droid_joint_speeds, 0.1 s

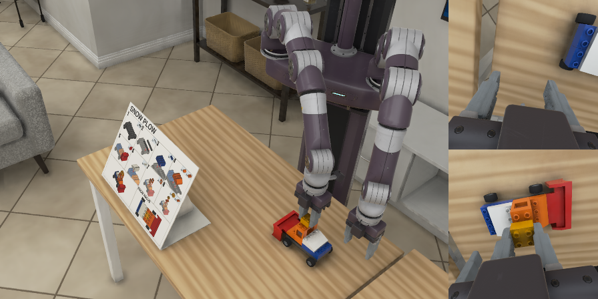R joints -39 72 21 40 0 47 57, 473 146 128, 0 0 -100, -30 -95 0, 31. L joints 16 58 30 73 1 18 -34, 459 304 90, 0 0 -100, -30 -95 0, 66. Torso joints 826. Base. Camera 1410 420 1159, -66 -40 -63, -53 85 1

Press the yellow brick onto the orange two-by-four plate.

[0.00, -0.01, 0.02, 0.01, 0.00, -0.03, 0.00, 0.80, 0.00, 0.00, 0.00, 0.00, 0.00, 0.00, 0.00, 0.30, 0.000, 0.000, 0.000, 0.00]
